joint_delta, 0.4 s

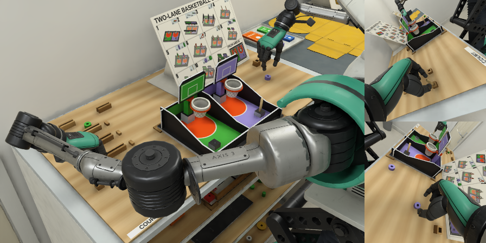R joints 68 66 -62 80 115 -81 -70, 490 -335 71, -7 1 -100, 17 99 0, 25, tips 15 19 125, 15 75 126, 6 43 74, -10 40 66, -21 39 59. L joints 85 65 -84 55 129 -94 -97, 481 440 74, -8 -8 -99, -5 100 -8, 10, tips 15 -29 124, 15 -65 125, 6 -43 74, -10 -40 66, -21 -39 59. Torso joints 255. Base. Camera -109 700 707, 57 -54 -62, -69 -72 0

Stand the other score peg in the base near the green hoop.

R500500500500500500500499t500500500i500500500m500500500r500500499l500500500 L500499500499500500499491t500491500i501509500m500500500r500500500l500500500 B500500500
